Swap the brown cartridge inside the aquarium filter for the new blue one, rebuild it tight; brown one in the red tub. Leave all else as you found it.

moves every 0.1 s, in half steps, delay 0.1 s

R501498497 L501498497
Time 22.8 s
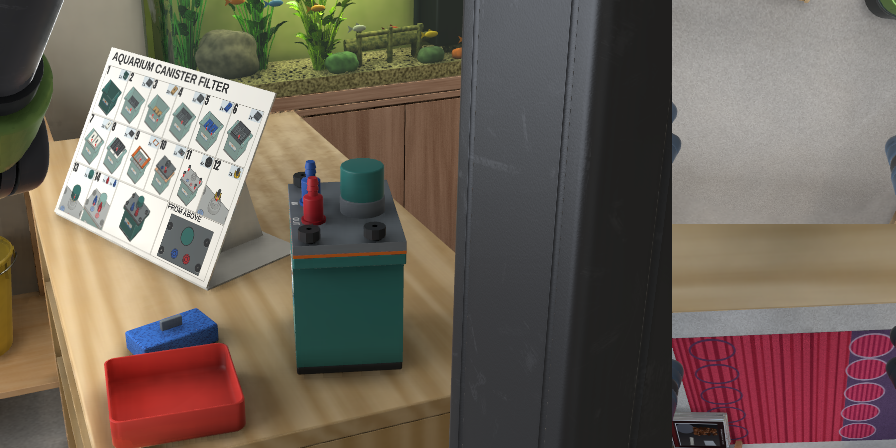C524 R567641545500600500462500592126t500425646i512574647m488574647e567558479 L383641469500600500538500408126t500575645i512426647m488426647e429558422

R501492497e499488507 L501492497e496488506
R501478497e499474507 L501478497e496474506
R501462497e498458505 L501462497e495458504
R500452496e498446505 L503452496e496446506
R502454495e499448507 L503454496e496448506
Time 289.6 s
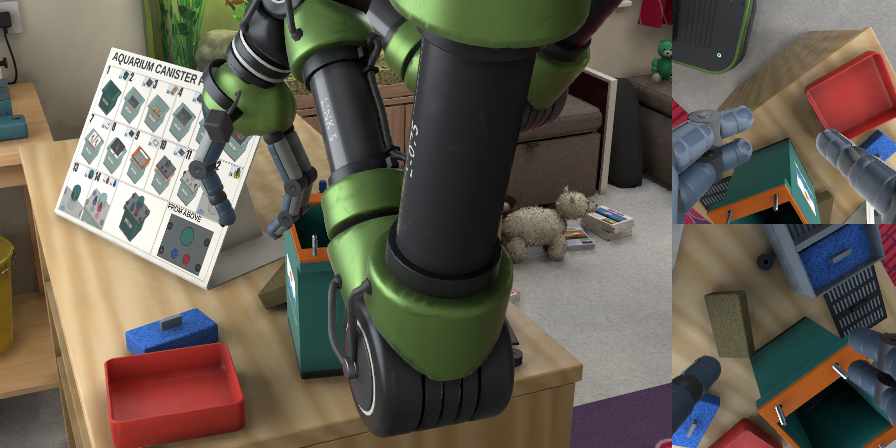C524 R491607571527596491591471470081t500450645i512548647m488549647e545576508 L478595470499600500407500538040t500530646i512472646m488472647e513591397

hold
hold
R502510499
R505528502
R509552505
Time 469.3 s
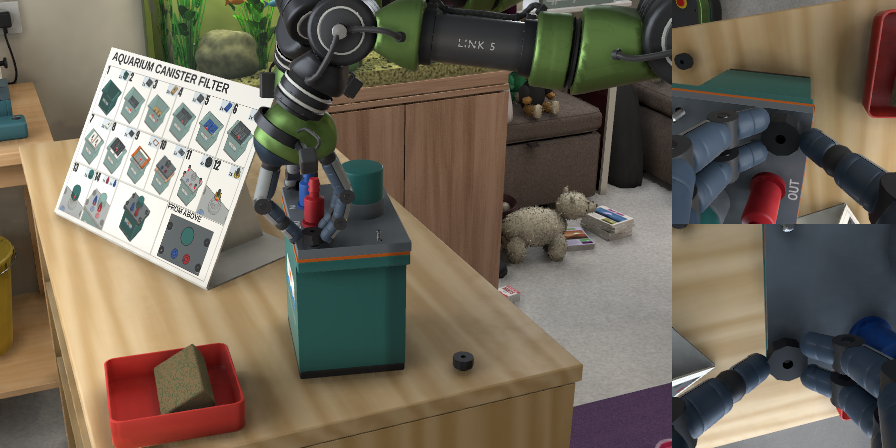C524 R485615551498599486534487407020t500482643i512519645m488518645e581546569 L491615507511599508403512478020t500519644i512482646m488482646e593555491

R477454493502376517500t500499499 L487462500505376511500t500507501m500493500
R480458494503374516500 L483456502503374512500i500496500m500495500
R482464495502374514500t500499500i500501500m500502500 L477448502505372515500t500501500
R484466494504374513500t500497501i500502500m500503500 L469440506506372517500
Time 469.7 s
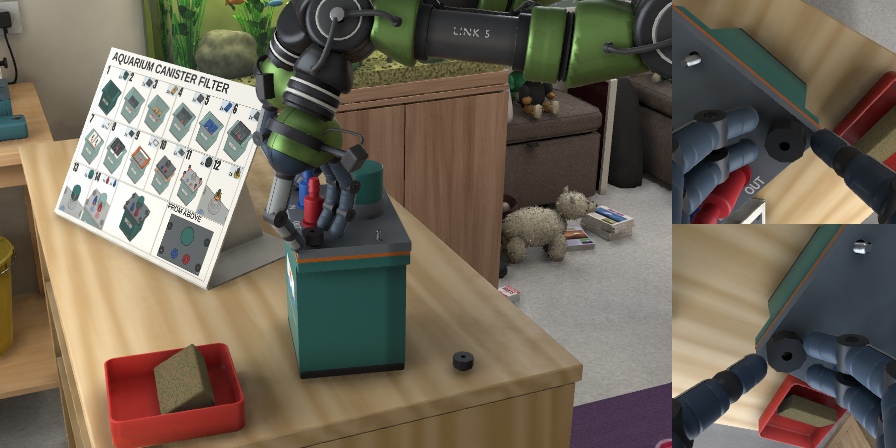C524 R484614550506599488585488448023t500481642i512521646m488521646e586551573 L492616507504599514438514423034t500527645i512475647m488475647e590552494

R485466496502380514500m500502500 L464434508507378519500
R483464497500412513500t500497501m500502500 L463432507505412520500
R483464497t500497502i500502501m500502501
R485464496499480512500t500497502 L461430507503480521500
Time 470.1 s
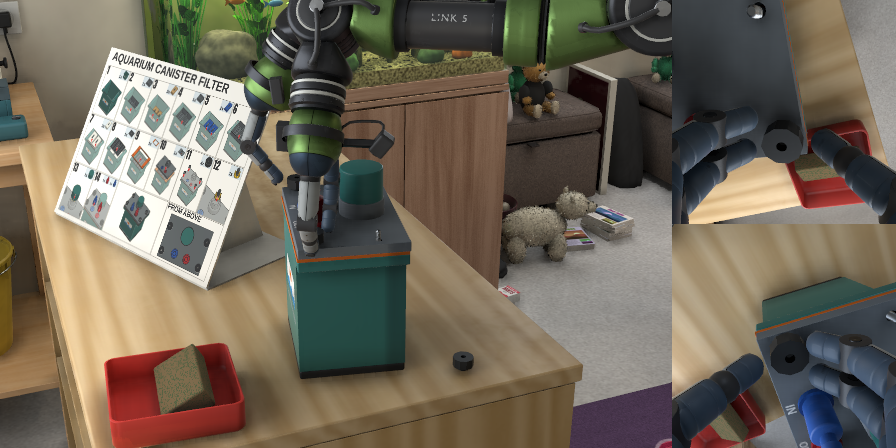C524 R484615550511599494599489505028t500478644i512523646m488523646e586553575 L492616507496599513493512401034t500526645i512475647m488475647e585547496

Rt500497502i500502501
hold
Rt500499500
hold
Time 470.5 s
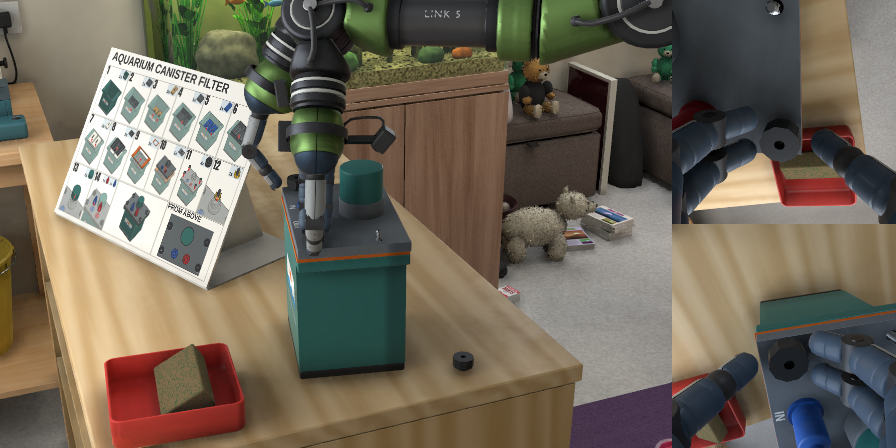C524 R485615551511599495599489510033t500474646i512524647m488525647e586553576 L492615507495599512498512401034t500526645i512475647m488475647e585546497

hold
hold
L462434509
hold
hold
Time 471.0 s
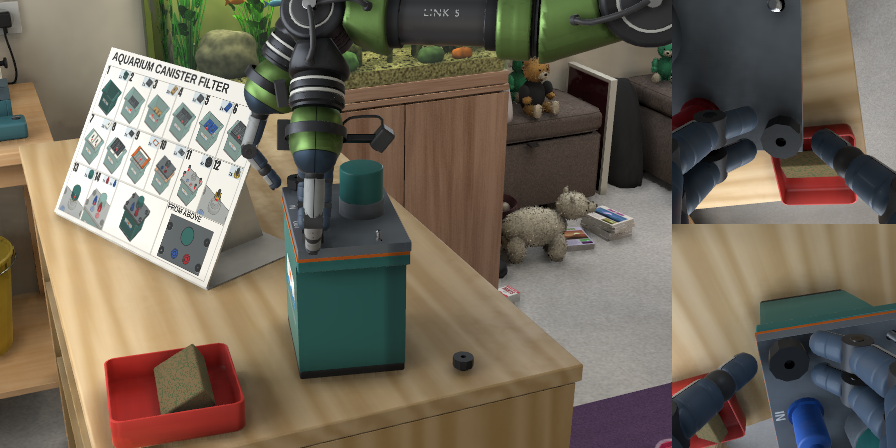C524 R485615551511599495599489510033t500474645i512524647m488525647e586553576 L492615507495599512498512401034t500526645i512475647m488475647e584546497

hold
Rt500504500i500496500m500496500 L464434508505502520500t500496500i500504500m500504500
R482458495496502511500t500510500i500495500m500495500 Lt500490500i500505500m500505500
R482458495496508511500t500504500i500495500m500495500 L464436508505508520500i500505500m500505500
R482458495496514511500t500505500i500495500m500495500 L464438508503512521500t500496500i500505500m500505500
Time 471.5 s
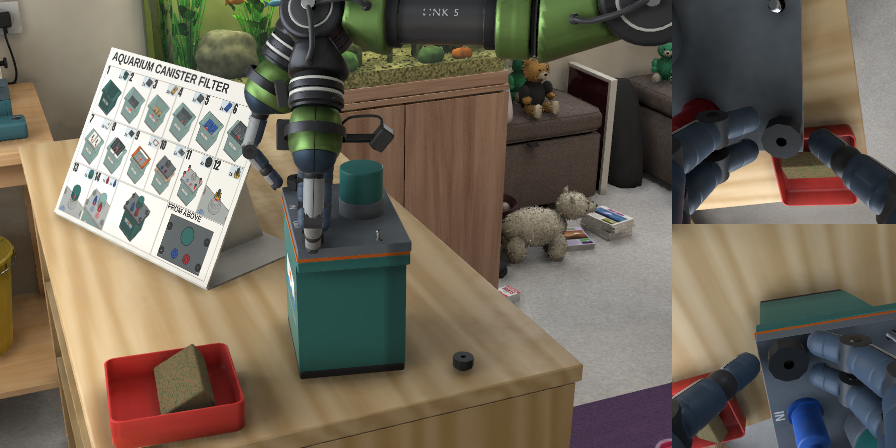C524 R485615551512599495599489509025t500480645i512521647m488521647e586553576 L492615507496599512497512401025t500521645i512478647m488479647e584546497

R482458495495526513500t500503500i500495500m500495500 L468440507503526521500t500501500i500505500m500505500
R482456495495540513500t500501500i500499500m500499500 L470444508502540519500t500499500i500501500m500501500
R483456497494566512500t500515494i500489496m500489496 L472450507502568517500t500485495i500509497m500509497
R483456497494592510500t500528485i500478490m500479490 L476458505500592513500t500473487i500518492m500518492
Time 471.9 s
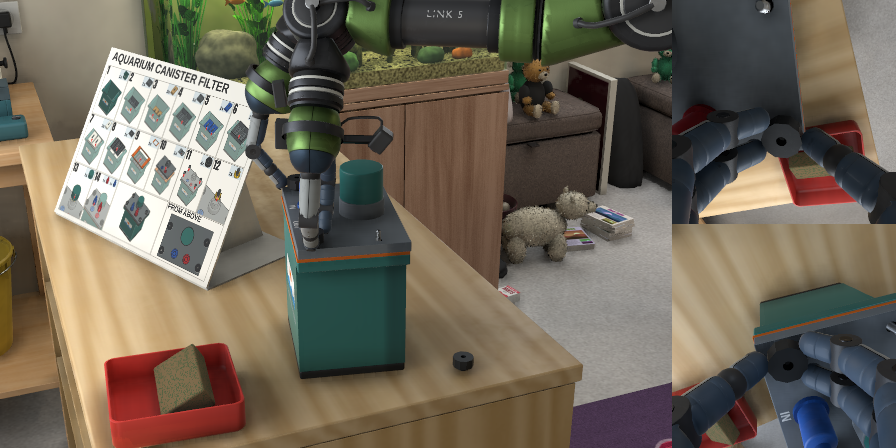C524 R485615551511599493599489498019t500481646i512518647m488518647e587553575 L491615507497599513486512402020t500520646i512483647m488482647e586547496

R480454496492610511500t500532481i500475488m500475488 L478462506500610513500t500468482i500523489m500523489
R480448494493620512500t500529484i500478490m500478490 L481464507499620512500t500472484i500521490m500521490
R476442492492622515500i500477490 L484466508499622512500t500473486i500522490m500521491
R471434490490624516500t500529484i500475489m500477490 L486468509499624512500
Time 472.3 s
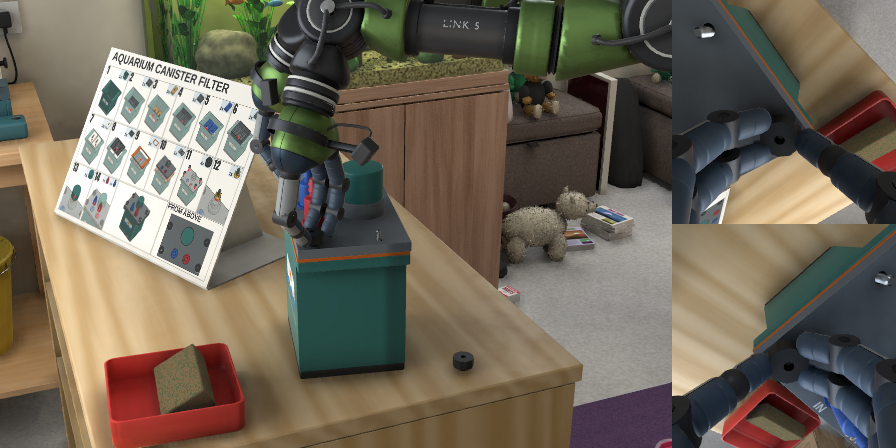C524 R485616551506599487579487440014t500485644i512516646m488516645e585551572 L491615507505599513431513428014t500515644i512483646m488485645e591553493

R465426488489624519500m500476489 L486468509501624511500t500473486i500524489
R460418486488618521500 L486468507501618511500
R457416485491586522500 L486468507501586511500
R455416486492550524500
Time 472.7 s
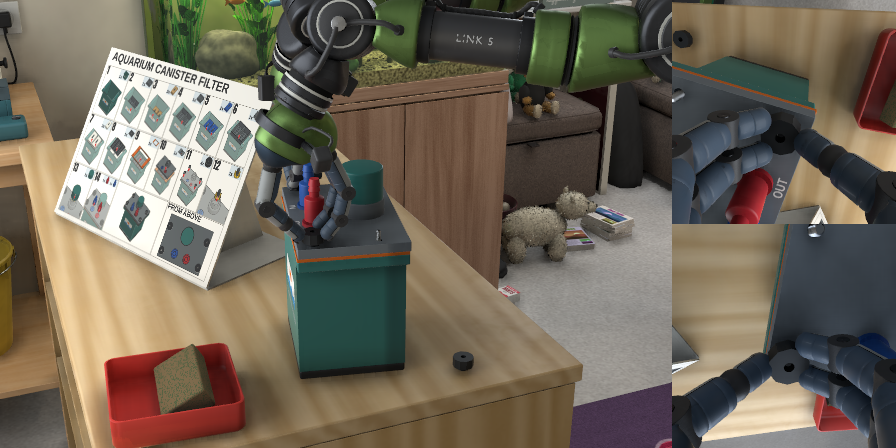C524 R486616551499599485533487406014t500485644i512516646m488516645e581546569 L490615507511599508403513479013t500515644i512483646m488486645e593555491

Lt500474487i500523490m500518492
hold
Lt500476488
hold
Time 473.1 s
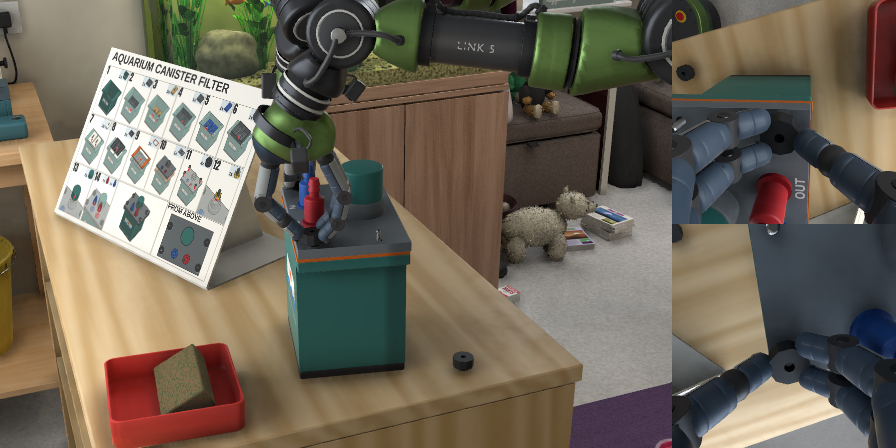C524 R486616552496599487511487401014t500485643i512516646m488516645e578543568 L490615507512599506401512500013t500515644i512483646m488485645e593555490

R455416484492498526500t500515494i500487496m500488496 L488468503t500487495i500512496m500509497
R455418484492496526500t500501500i500499500m500499500 L488468503500498509500t500499500i500501500m500501500
R455420486494488525500t500499500i500501500m500501500 L490468503502490508500t500501500i500499500m500499500
R458424487493474523500t500498500i500502500m500503500 L490470503502476508500t500502500i500498500m500498500
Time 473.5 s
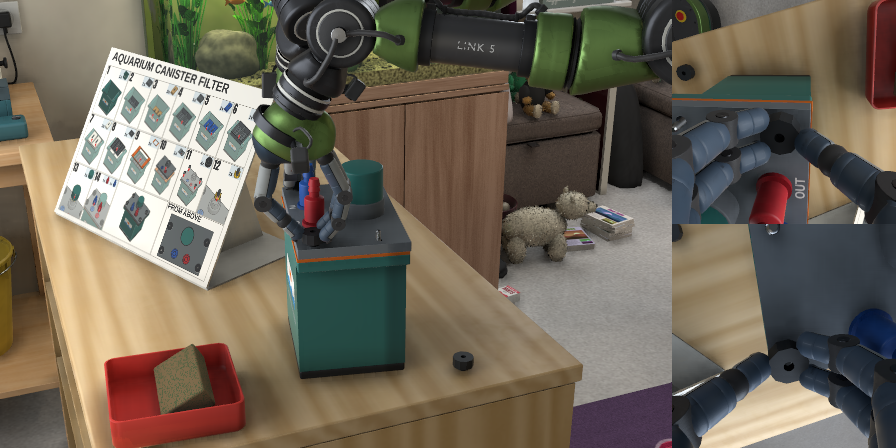C524 R486616551496599487513487402017t500483644i512517647m488517646e578543568 L490615507512599506401512498017t500517645i512481647m488484646e593555490

R463430489497450521500t500497499i500503499m500504499 L489470501502450508500t500503499i500497499m500497499
R466438490498420519500t500494500i500506500m500506500 L489472501502420508500t500506500i500494500m500493500
R472446492500396518500t500492501i500507500m500506501 L489468501504394509500t500508500m500493500
R474452492502382517500t500494501 L487464502505380511500t500508501i500496500m500494501
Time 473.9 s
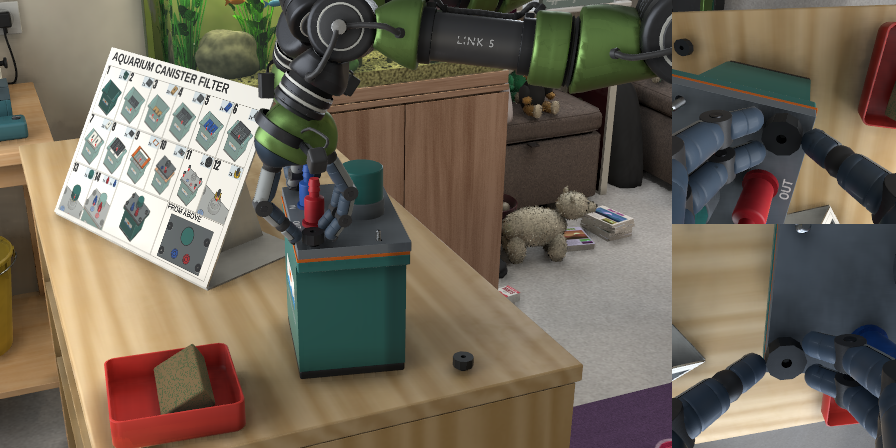C524 R485615551501599486547487413028t500477644i512522646m488522646e582547570 L491615507510599510408513463028t500522644i512477647m488478646e593554491

R478456495501376515500t500497501i500503500 L482456504504374513500t500504501
R480460494501374515500 L478450504504374513500
R482464495502372514500m500501500 L471442505505374515500
R484466494502374514500 L468436507507374519500
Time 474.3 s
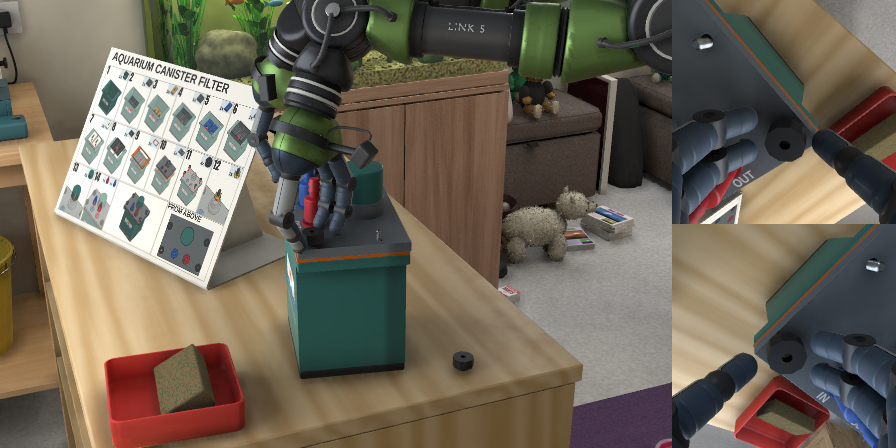C524 R485614551508599489592488463033t500474645i512525646m488524647e586552573 L492616507502599514452514413034t500527645i512475646m488476646e589551495

R484466494502394514500 L463430507505394520500
R484464494500432513500 L463430507505430520500
L461430507503466521500
hold
